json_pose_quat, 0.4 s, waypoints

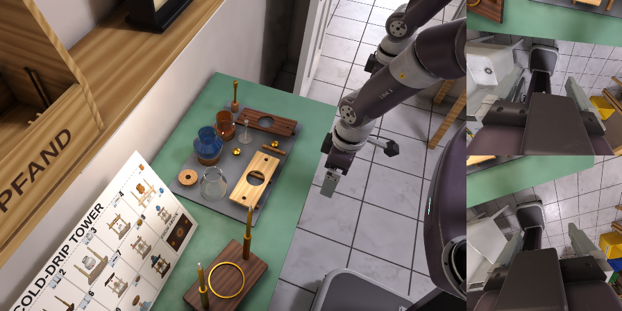R 335 -241 278, 0 0 -100, 0 -100 0, 94. L 348 41 251, 0 0 -100, 0 -100 0, 94. Base. Camera 337 594 959, 28 -55 -79, -89 -46 1
{"right": {"position": [0.335, -0.241, 0.278], "rotation": [0.000, 1.000, 0.000, 0.000], "gripper": 0.094}, "left": {"position": [0.348, 0.041, 0.251], "rotation": [0.001, 1.000, 0.000, 0.000], "gripper": 0.094}, "base": [0.000, 0.000, 0.000]}

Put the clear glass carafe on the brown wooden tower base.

{"right": {"position": [0.336, -0.243, 0.277], "rotation": [0.000, 1.000, 0.000, -0.001]}, "left": {"position": [0.349, 0.039, 0.251]}, "base": [0.075, -0.077, -0.164]}
